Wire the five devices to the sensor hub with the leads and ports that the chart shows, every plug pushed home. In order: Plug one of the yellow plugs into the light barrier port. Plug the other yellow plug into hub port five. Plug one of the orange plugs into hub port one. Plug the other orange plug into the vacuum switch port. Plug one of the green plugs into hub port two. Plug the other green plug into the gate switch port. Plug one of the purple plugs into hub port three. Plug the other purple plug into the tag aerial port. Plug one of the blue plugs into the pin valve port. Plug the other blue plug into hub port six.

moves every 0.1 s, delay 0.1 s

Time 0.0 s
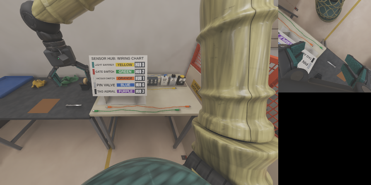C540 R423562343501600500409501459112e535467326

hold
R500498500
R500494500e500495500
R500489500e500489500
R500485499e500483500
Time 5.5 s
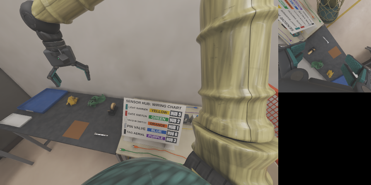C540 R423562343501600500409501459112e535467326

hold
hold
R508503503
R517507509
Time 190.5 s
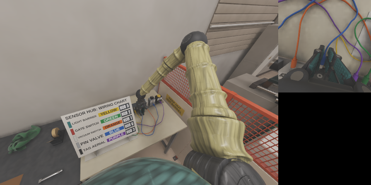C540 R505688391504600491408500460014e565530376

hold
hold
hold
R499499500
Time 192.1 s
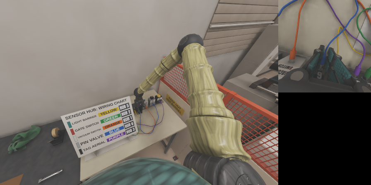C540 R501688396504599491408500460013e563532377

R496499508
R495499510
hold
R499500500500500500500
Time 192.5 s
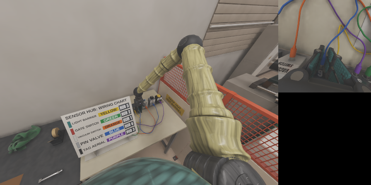C540 R500688398505599490408500460014e563533378

R499500500501500501500
hold
hold
hold
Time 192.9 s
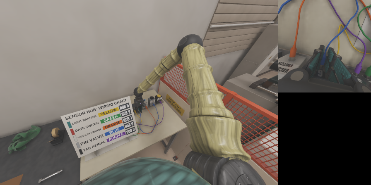C540 R500688397504599491408500460013e563533377

hold
R499500500500500500500
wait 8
R500500500500500500510
hold
hold
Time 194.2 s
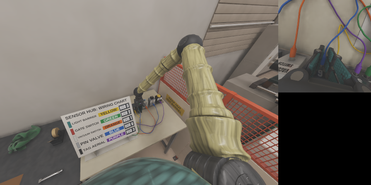C540 R500688398504599491408500460017e563533377

hold
R500497499
R499488499501499500500
R500477498501499501505
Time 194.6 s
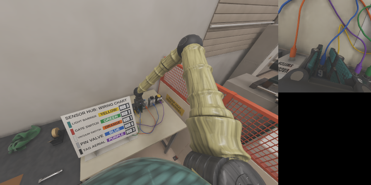C540 R500687397504599491408500460024e563531376

R501464498501499501500e517476488
R503455498503499501517e521470483
R504450500506500502500e522464478
R505450501507500503523
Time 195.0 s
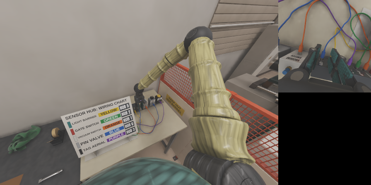C540 R501671397502600495409500459045e571518369

R505450503508500504500
R506453503509500504518e521466473
R505460502508500503500e519473476
R504468502506500502507
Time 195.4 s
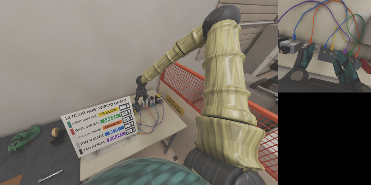C540 R504651398496600508409500459075e581504358

R503479502504500501500
R501486501503500501500
hold
hold
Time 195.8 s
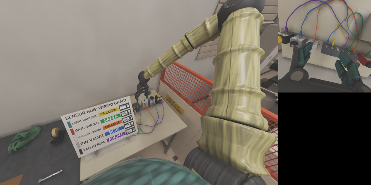C540 R505642399494599514409500459080e583499353

hold
R499499501
hold
hold
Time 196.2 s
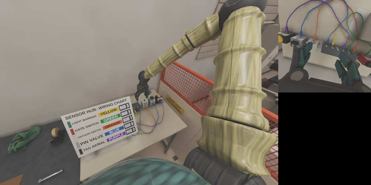C540 R505642399494599514409500459080e583499353

R500500499
hold
hold
hold
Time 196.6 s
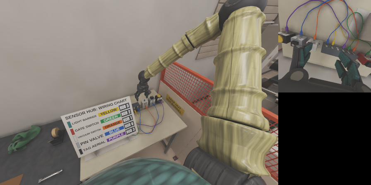C540 R505642399494599514409500459080e583499353

hold
hold
hold
hold
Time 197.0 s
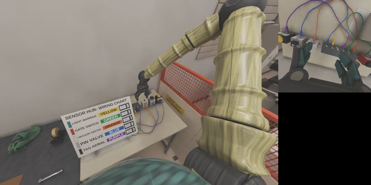C540 R505642399494599514409500459080e583499353

done
